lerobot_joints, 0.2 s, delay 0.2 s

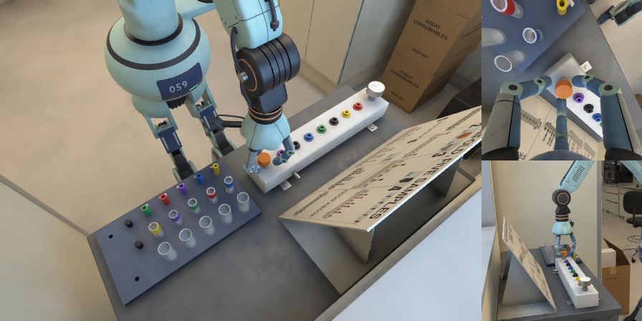R joints -1 31 106 -1 36 -109, 471 10 70, 0 0 -100, -35 94 0, 38, tips 0 -27 146, 24 13 146, -24 13 146. Torso joints 280. Base. Camera 746 -203 592, -48 27 -83, 56 83 -5
{"j1.pos": -1.2, "j2.pos": 30.8, "j3.pos": 105.8, "j4.pos": -0.6, "j5.pos": 35.7, "j6.pos": -108.8, "grip.pos": 27, "thumb_x.pos": 0.0, "thumb_y.pos": -26.8, "thumb_z.pos": 146.0, "index_x.pos": 23.8, "index_y.pos": 13.3, "index_z.pos": 146.2, "middle_x.pos": -23.9, "middle_y.pos": 13.2, "middle_z.pos": 146.5, "t1.pos": 280.0, "forward.pos": 0.0, "left.pos": 0.0, "turn_left.pos": 0.0}

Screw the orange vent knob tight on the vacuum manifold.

{"j1.pos": -1.4, "j2.pos": 30.9, "j3.pos": 105.6, "j4.pos": -0.5, "j5.pos": 35.8, "j6.pos": -159.4, "grip.pos": 27, "thumb_x.pos": 0.0, "thumb_y.pos": -27.3, "thumb_z.pos": 145.9, "index_x.pos": 23.7, "index_y.pos": 13.2, "index_z.pos": 146.2, "middle_x.pos": -24.0, "middle_y.pos": 13.0, "middle_z.pos": 146.4, "t1.pos": 280.0, "forward.pos": 0.0, "left.pos": 0.0, "turn_left.pos": 0.0}
